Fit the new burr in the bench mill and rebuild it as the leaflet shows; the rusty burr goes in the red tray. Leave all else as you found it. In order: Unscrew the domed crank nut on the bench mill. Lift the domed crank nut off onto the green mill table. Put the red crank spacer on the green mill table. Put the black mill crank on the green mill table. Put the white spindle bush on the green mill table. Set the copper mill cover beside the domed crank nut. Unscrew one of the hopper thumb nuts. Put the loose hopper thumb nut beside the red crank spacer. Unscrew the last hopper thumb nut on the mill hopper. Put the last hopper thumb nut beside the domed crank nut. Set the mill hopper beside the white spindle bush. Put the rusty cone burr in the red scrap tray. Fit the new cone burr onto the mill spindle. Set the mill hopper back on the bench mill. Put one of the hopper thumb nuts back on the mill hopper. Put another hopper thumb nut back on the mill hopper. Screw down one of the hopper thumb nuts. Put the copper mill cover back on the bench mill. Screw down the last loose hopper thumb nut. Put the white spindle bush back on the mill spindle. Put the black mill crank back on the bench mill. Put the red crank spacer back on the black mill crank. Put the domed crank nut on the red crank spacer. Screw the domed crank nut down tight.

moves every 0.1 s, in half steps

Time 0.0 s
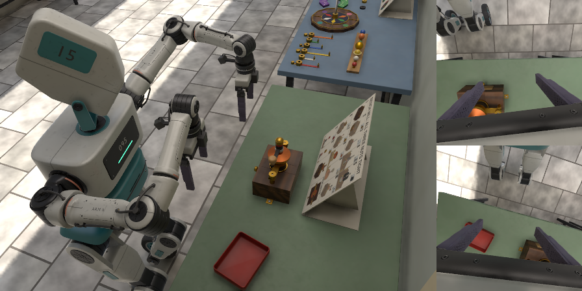C545 R468714435500600500525500597128e446675369 L510720517500600500525500597128e449656561

hold
R500494500 L500494500
R500482500e500482500 L500482500e500482500
R500472500e500472500 L500472500e500470500
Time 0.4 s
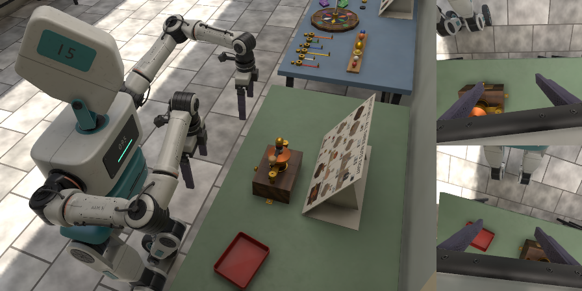C545 R468711435500600500525500597128e446674369 L510717517500600500525500597128e449655560

R500474500e500472500 L500474500e500472500
R500488500 L500488500e500486500
hold
hold
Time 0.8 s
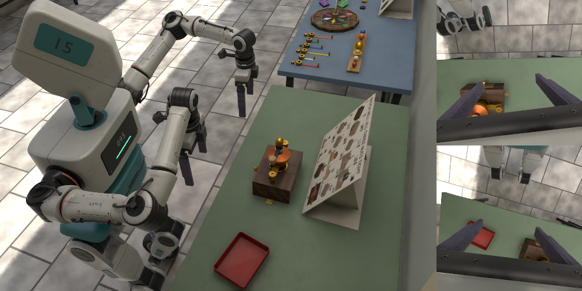C545 R468709435500600500525500597128e446670369 L510715517500600500525500597128e449651560

hold
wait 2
L500498502
L499498506500498500500
L499496512500496500500
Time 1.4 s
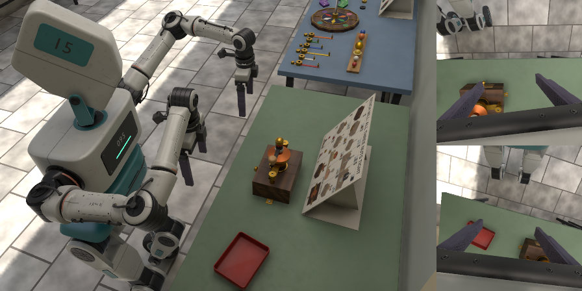C545 R468709435500600500525500597128e446670369 L510714518500600500524500597128e449651561

L498494516500496498500
L497492520499494498500e485496511
L496492526499492498500e481494512
L495492530499490498500e480496514
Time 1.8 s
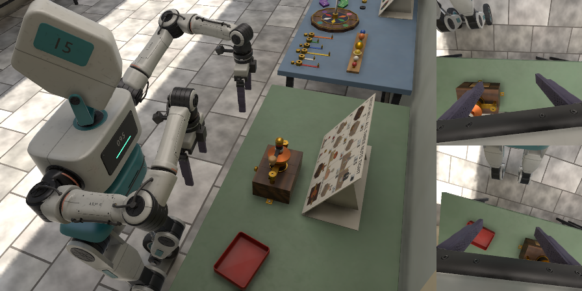C545 R468709435500600500525500597128e446670369 L510713523502600499519501598128e446651563

L492492533498490500500e478500515
L492492535498490500500e475500517
L489492537499488498500e473502518
L487492538499486498500e471504520
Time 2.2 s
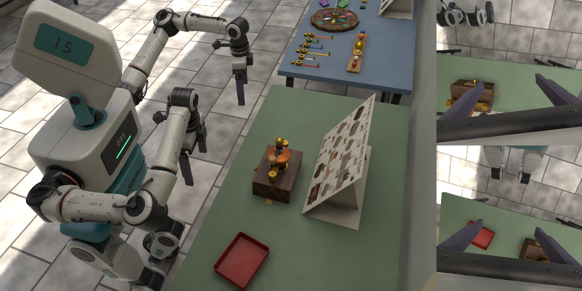C545 R468709435500600500525500597128e446670369 L507711530503600497511502599128e440651567

L485496540496486499500e470508522
L485498540494486501500e468510523
L483500539492486500500e468512523
L481502537492486500500e466516523
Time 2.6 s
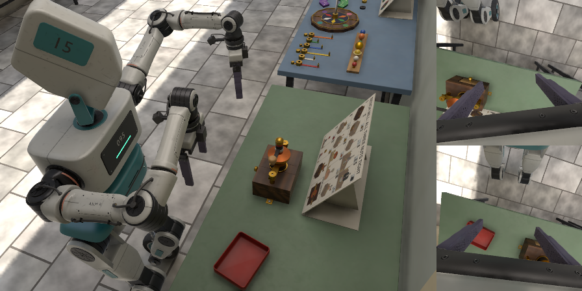C545 R468709435500600500525500597128e446670369 L504711539504600492500508600128e433653572

L480506532492486500500e468520521
L479510528491486502500e470524522
L478514522489488502500e472528522
L478518515487490503500e475532521
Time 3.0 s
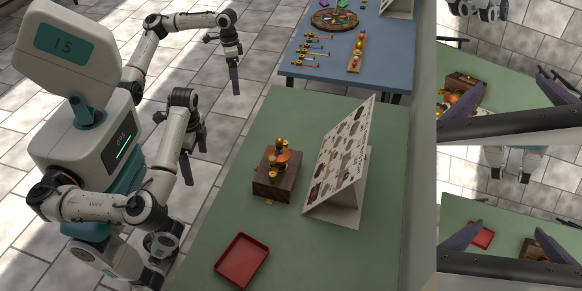C545 R468709435500600500525500597128e446670369 L499713545505599484490516598128e426659578

L480520508485490503500e479536518
L484522500485492503500e482538516
L485524492485496505500e489540514
L487524485485498505500e495542511
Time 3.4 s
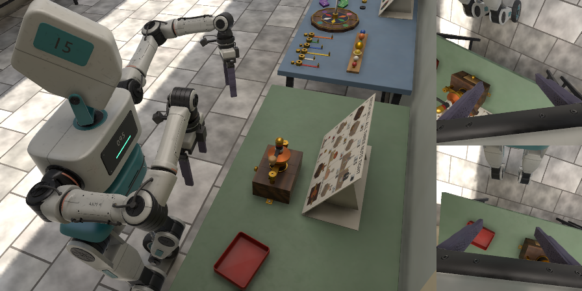C545 R468708435500600500525500597128e446670369 L496718544504596472485528595128e422668581

L489524477485498505500e500542508
L491522467485500505500e507546506
L493520459485504505500e514546503
L496518454486506505500e518542500
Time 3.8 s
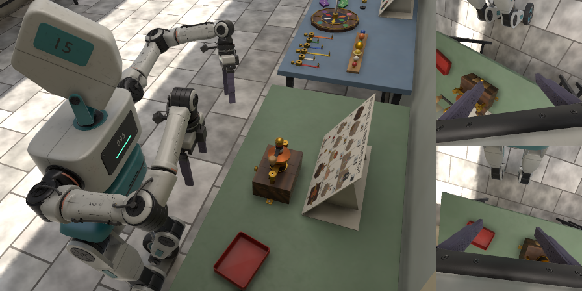C545 R468709435500600500525500597128e446670369 L494723536500592461485539591128e423678583

L498516448486508505500e526536496
L499510444489510504500
Re498500500 L500504440491512502500e531530491
Re498500500 L500500438491514502500e536522488
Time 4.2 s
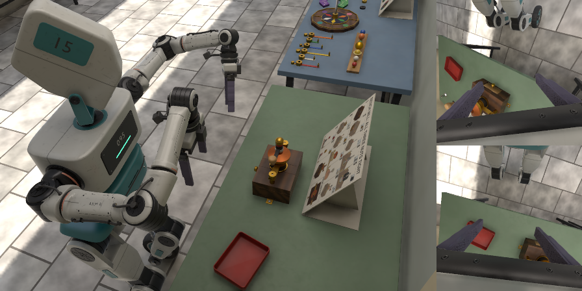C545 R468708435500600500525500597128e446670369 L494724524494589454491545589128e430686581

L500496438493514503500e538516486
Re500502500 L500494438498516501500e541508483
L500492440500516500500e543500483
L499486444502516499500e539494482
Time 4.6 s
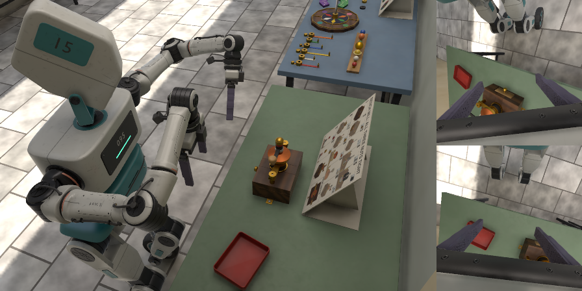C545 R468709435500600500525500597128e446670369 L494723511488588454501546589128e439687577

Re500500500 L495484450504516499500e538488480
Re500502500 L495484454505516497500e536482480
Re500502500 L496482458507514496500e532478479
L496480464509512496500e530472478
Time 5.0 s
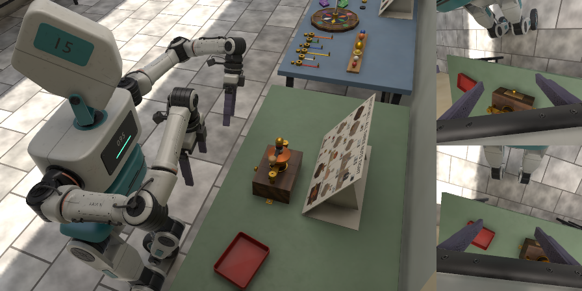C545 R468709435500600500525500597128e446670369 L493719501485591460512541590128e447684573

L497480470512512495500e528466478
L495482476514512495500e526464477
L496482483514510493500e519462480
L497482487514506493500e515460481
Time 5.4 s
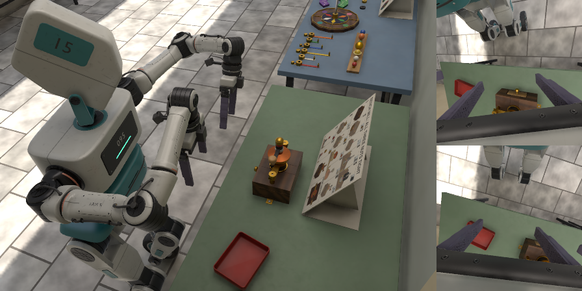C545 R468709435500600500525500597128e446670369 L492715496487595472522531593128e452676568

L498480489514506493500e510460484
L497480493514506493500e508460483
L499482498516504493500e503460486
L500482502514502493500e501462486
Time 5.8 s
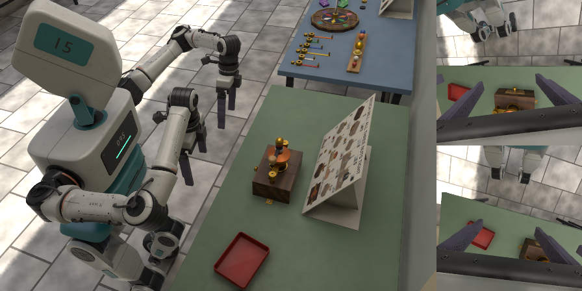C545 R468709435500600500525500597128e446670369 L491711495491598483526519595128e454667564

L501482504514500493500e499464487
L501484506514500495500e496466489
L500486508512500495500e496468489
L500486508510500494500e494472492
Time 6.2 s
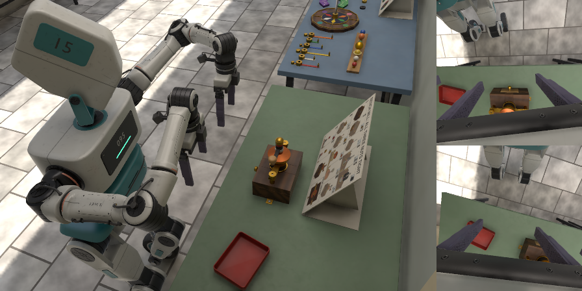C545 R468708435500600500525500597128e446670369 L492707496496600492527509596128e453659562

L500486508510498494500e494474492
L501488506509498496500e496478493
L501490506507500497500e495482495
L501492506505500497500e495486497
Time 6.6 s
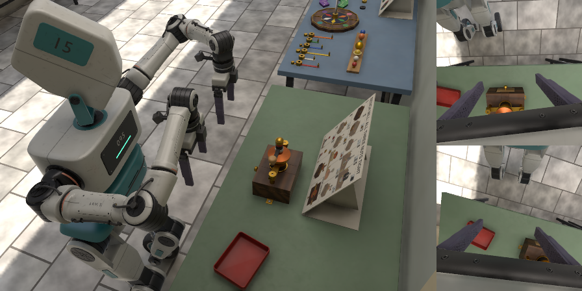C545 R468709435500600500525500597128e446670369 L492705498499600498526502597128e452655560

L501494504505498497500e495488497
L500496502
hold
hold
hold
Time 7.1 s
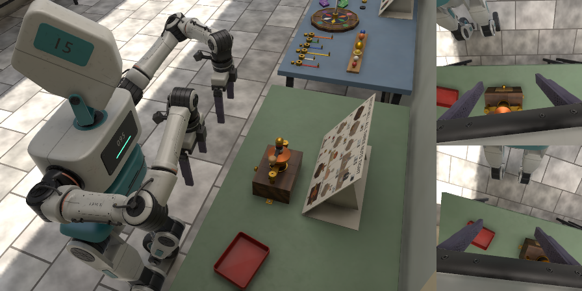C545 R468709435500600500525500597128e446670369 L492704498500600500525500597128e452653560

B500500501
B500500507
B500500516
B500500526
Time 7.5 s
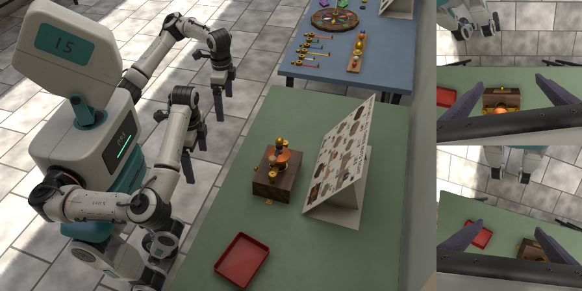C545 R468709438500600500522500598128e448670371 L490704502500600500522500598128e449653561

R500500502 L499500504 B500500535
B500500544
B500500552
B500500559
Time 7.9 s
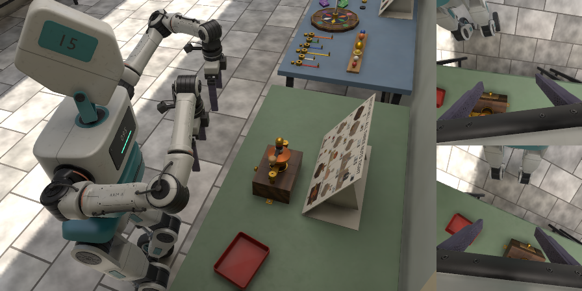C545 R469709451500600500508500600128e458670381 L482704518500600500508500600128e434653570

B500500565
R500500502 L500500502 B500500570
B500500574
B500500577
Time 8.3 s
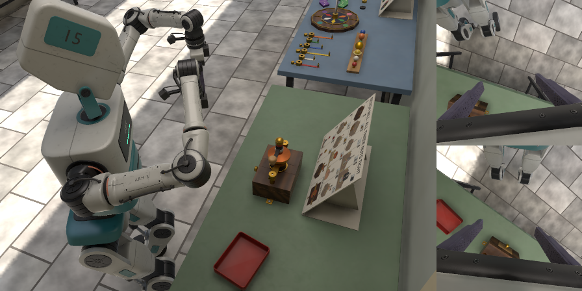C545 R467709472500600500486500599128e471670400 L465704540500600500486500599128e408653580

B500500579
B500500580
B500500579
B500500578
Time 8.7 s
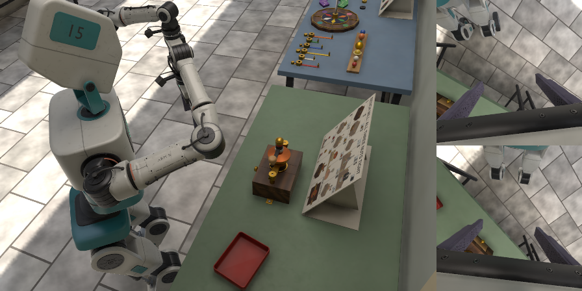C545 R460709493500600500462500593128e481670425 L441704559500600500462500593128e376653584

B500500575
B500500571
B500500566
B500500560
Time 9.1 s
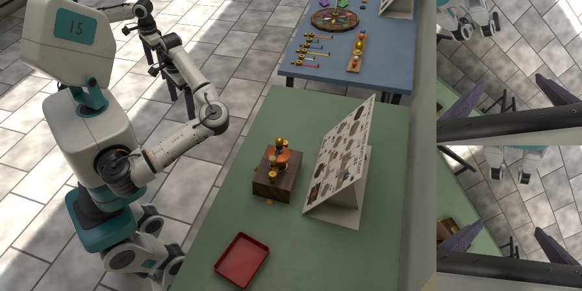C545 R450709510500600500444500583128e485670448 L417704570500600500444500583128e348653581

B500500553
B500500546
L502500499 B500500538
B500500529
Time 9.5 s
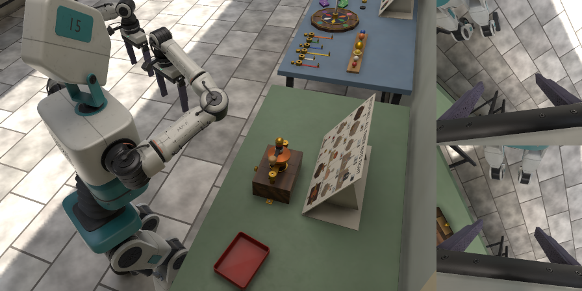C545 R441709519500600500433500574128e485670464 L402704574500600500433500574128e329653575

R502500499 B500500519
B500500509
L502500500 B503500502
B511500500
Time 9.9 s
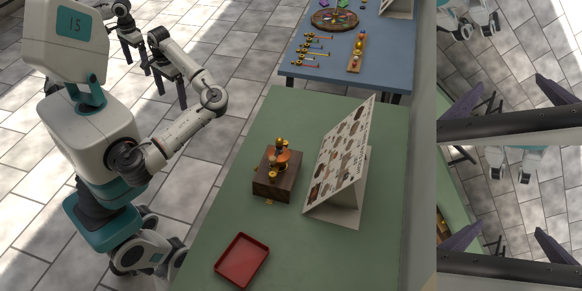C545 R440708521500600500431500573128e485670468 L399704575500600500431500573128e326653574

B522500500
B534500500
B544500500
B551500500
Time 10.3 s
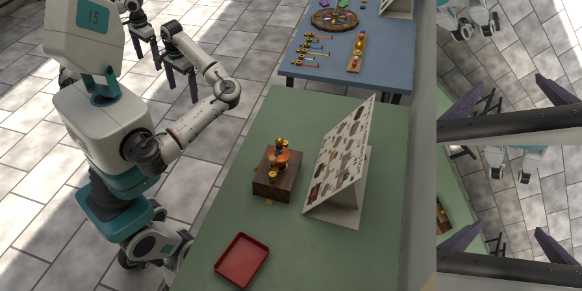C545 R452709532500600500431500573128e494670477 L411704586500600500431500573128e336653583

B557500500
B562500500
B565500500
B566500500
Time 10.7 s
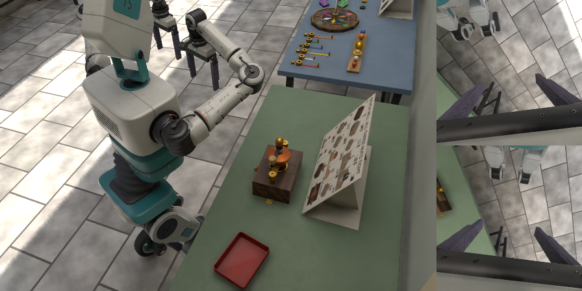C545 R472709551500600500431500573128e514670496 L431704606500600500431500573128e355653601

B565500500
B561500500
B556500500
B549500500
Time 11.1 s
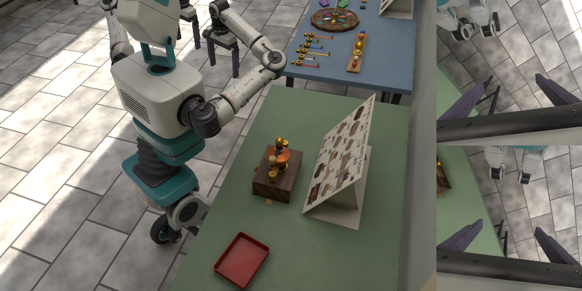C545 R492709570500600500431500573128e534670514 L451704624500600500431500573128e375653620

B541500500
B531500500
B521500500
B510500500
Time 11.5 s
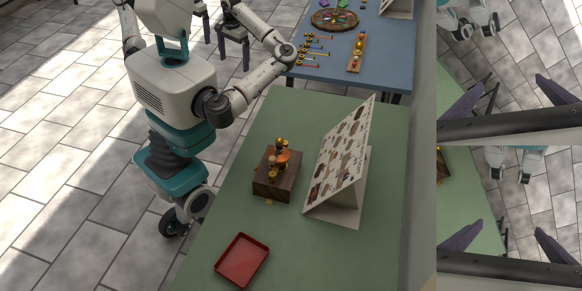C545 R501709578500600500431500573128e545670524 L460704632500600499431500573128e386653630

B502500497
B499500490
B499500482
B500500473
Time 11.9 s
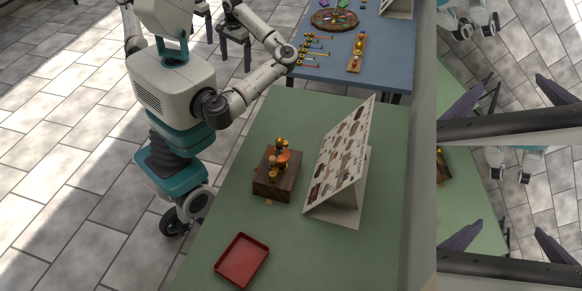C545 R503709575500600500434500575128e545670521 L464704631500600500434500575128e389653632

R502500499 L502500499 B501500465
L502500499 B501500457
B501500450
B500500443
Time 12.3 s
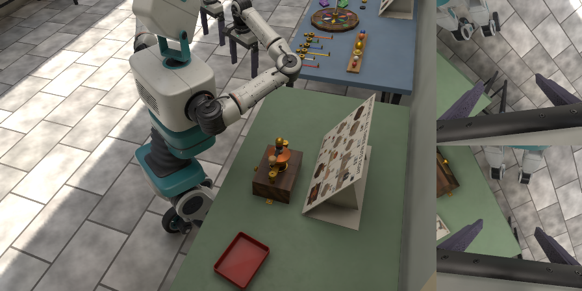C545 R512709565500600500445500584128e546670508 L481704626500600500445500584128e406653637

B500500438
B500500433
B500500428
R502500499 L502500499 B500500424
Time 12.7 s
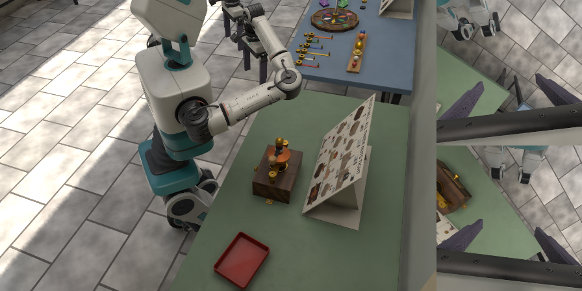C545 R522709548500600500464500593128e543670485 L505704614500600500464500593128e432653641

B500500421
B500500420
B500500419
L500500500500502498500 B500500420
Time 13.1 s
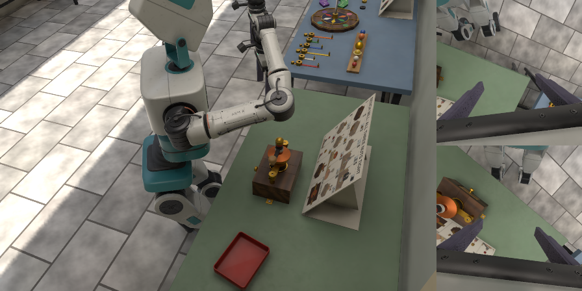C545 R529709526500600500488500599128e534670460 L528704594500600500488500599128e465653638

B500500421
L500500500500500500500 B500500422
B500500425
B500500429
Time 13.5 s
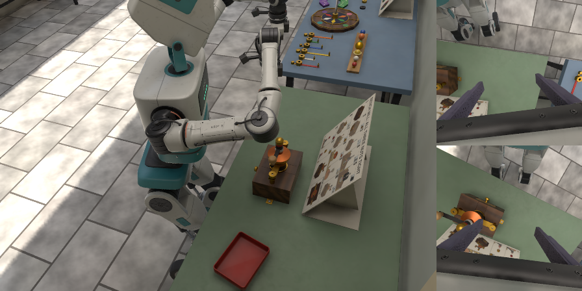C545 R530709504500600500512500599128e519670438 L545704570500600500512500599128e494653627

R500500502 L498500501 B500500434
B500500440
B500500446
B500500452
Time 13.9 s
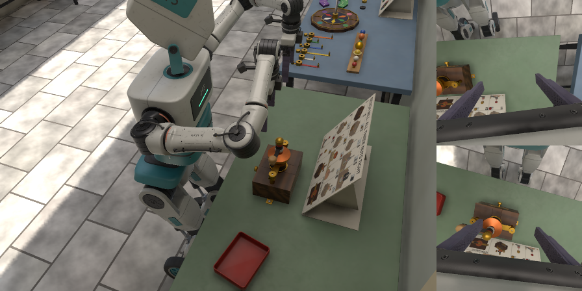C545 R527709488500600500529500596128e504670424 L554704550500600500530500595128e515653615

B500500460
B500500468
L500500502 B500500476
B500500484
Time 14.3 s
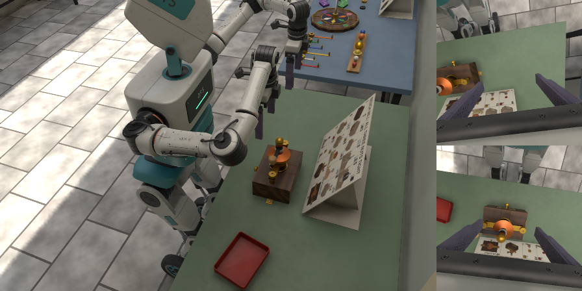C545 R525709480500600500538500593128e495670418 L557704539500600500538500592128e525653606

R501500502 L500500502 B500500493
hold
R500500502 L501500502
hold
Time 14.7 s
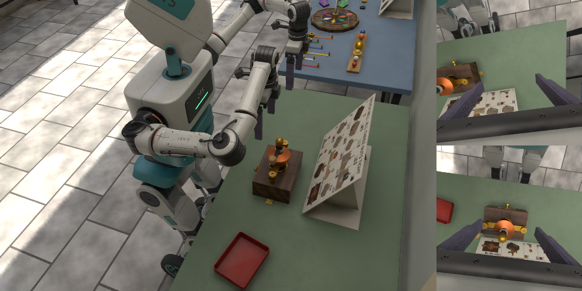C545 R525709480500600500539500592128e494670417 L558704539500600500539500592128e526653605

hold
R496504483505522512460e485482478 L496502483500526500460
R492508465513544524460e468470453 L490504465500554500460
R492508449523562532460e450466433 L485506449500576500460
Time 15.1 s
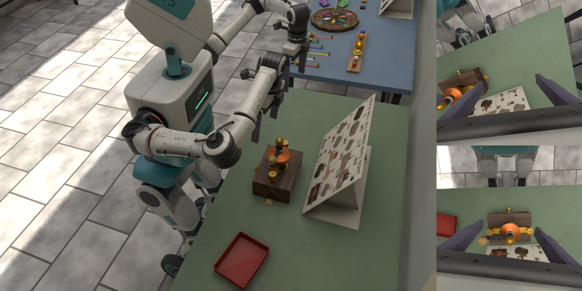C545 R524710475489599508558500582115e491667413 L556705534500600500562500578126e528652603

R492508445531574534460e441490418 L483508443500588500500
R494508445538580531460e434526406 L481508440500592500460
R498510446543580527462 L482508438500594500460
R503512445545578519500 L482508438500596500460
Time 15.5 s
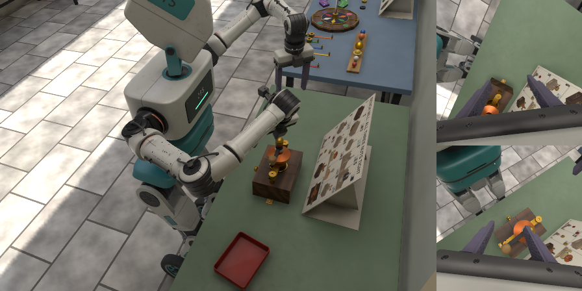C545 R523712462484588546594499534062e476671393 L552707521500600501598500518086e533651594

R507514444546578513500 L481508440498596500460e521500454
R509516443548578505500 L481508440498594500469e519498453
R512518441548576499500 L482508438500594500500e521502447
R512514447538562495500 L482508438500594500500e521506445
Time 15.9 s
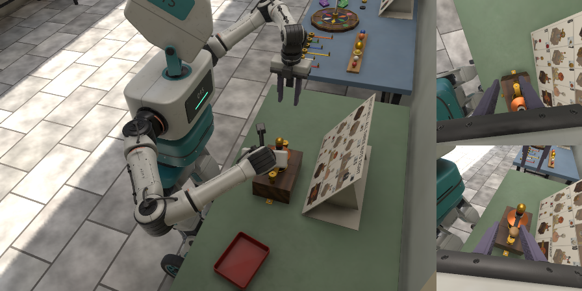C545 R525716450518565574597500476050e448685375 L548709507500600501585500448048e538652582

R512510460529546492500 L481508440498594500500e519508447
R507506479515526495500e445520491 L483508441498596501500e517510446
L483508441500596500500e516512442
L483508441500594500500e512512441
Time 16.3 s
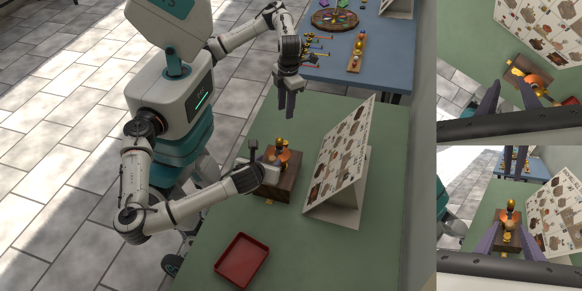C545 R526716446532557575592501461050e434689373 L544710494500600501529501404044e542654569

R500500500 L481508440498594500500e509512443
L482508438498596500500e507514442
L482508438498596500500e506516440
L481508440500594500500e502516441
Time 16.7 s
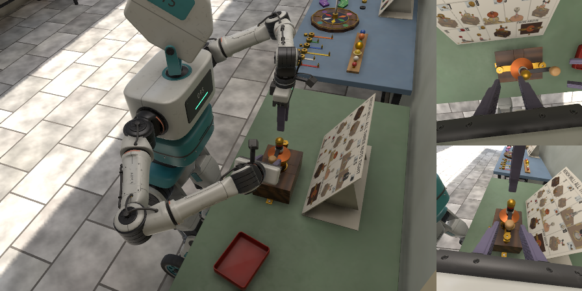C545 R526716446532557575592501461050e434689373 L540712480500600500458500409044e544657556

L483508443500592500500e497512442
L487508452498576500500
L490504463498556500500
L494502480498532500500
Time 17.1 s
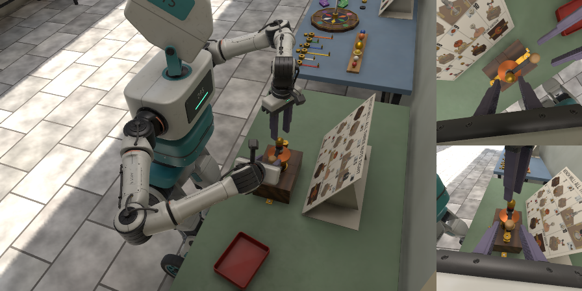C545 R526716446532557575592501461050e434689373 L537713471500600500419500442044e543659545

hold
hold
hold
R504514509 L500506500500524500500
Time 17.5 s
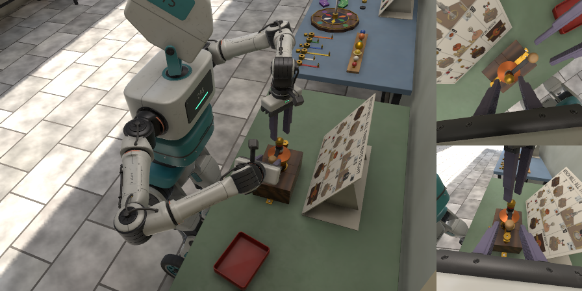C545 R526717446532557575592500461050e434689373 L537713471500600500416500445044e543660544

R510526521 L500512502500546500500
R510530527 L501524502500544502500
R511528525500500498500 L501532502500530500500
R509524523 L500530500500514500500e503510503
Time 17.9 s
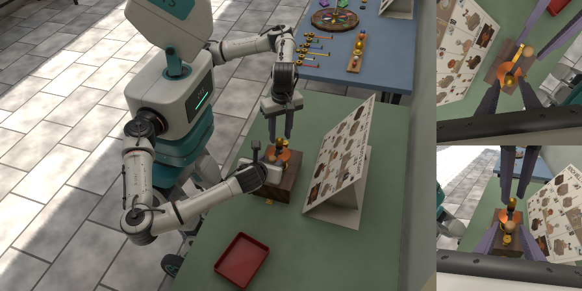C545 R529723451532557576592500461050e437691373 L537719471500600500404500471044e545664545

R508516518500500500479 L500524500500504500471
R505508512 L500512500
L500504500
hold
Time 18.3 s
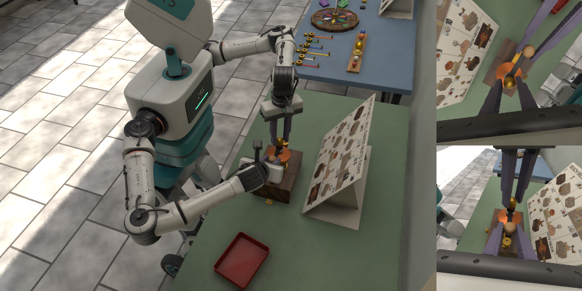C545 R530725454532557576592500461029e439692374 L537721471500600500404500472027e545665545

hold
hold
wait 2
L500500500500450500500
L500500500500400500500e496486499
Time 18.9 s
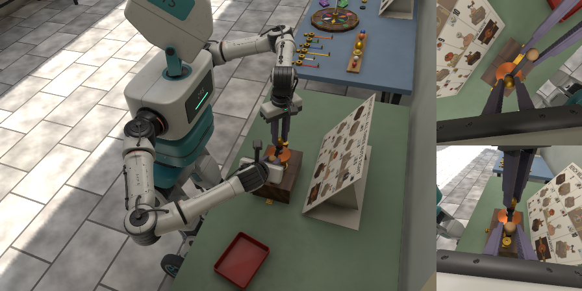C545 R530725453532557576592500461029e439692374 L537721471500600500415500448026e545665545

L502500500500382500500
L502500500500382500500e495482503
L500500500500382500500
L500500500500382500500e493478504
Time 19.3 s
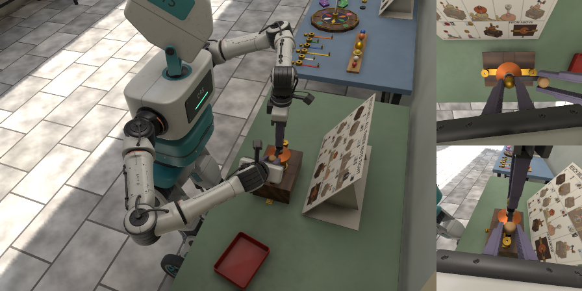C545 R530725453532557576592500461029e439692374 L537721471500600500487500401026e544661546

L500500500500382502500
L500500500500382502500e491476502
L500500500500382500500
L498500500502382500500e490476500
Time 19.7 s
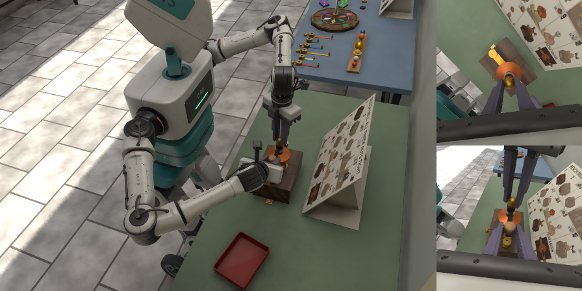C545 R530725453532557576592500461029e439692374 L537721471500600500569500428026e542656546

L500500500500382500500
L500500500500382502500e488476499
L500500500500382502500
L498500500500382500500e486474499
